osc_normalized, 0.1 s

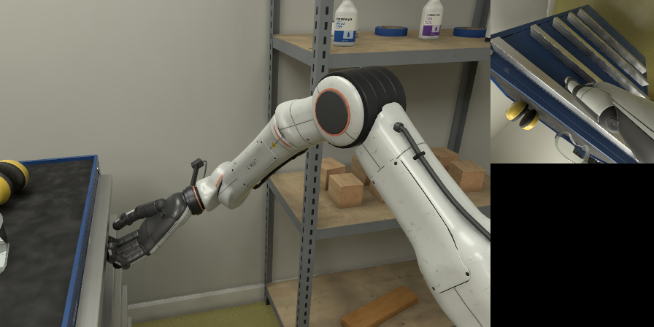R 828 -61 145, 66 68 31, 26 18 -95, 0, tips 92 135 113, 33 115 149, 7 120 158, -19 111 150, -45 97 129. Camera 148 454 606, 47 -78 -40, -86 -52 0

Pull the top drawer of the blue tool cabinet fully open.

[-0.005, -0.010, 0.000, 0.000, 0.000, 0.000, 1.00, 0.000, 0.000, 0.000, 0.000, 0.000, 0.000, 0.000, 0.000, 0.000, 0.000, 0.000, 0.000, 0.000, 0.000, 0.000]
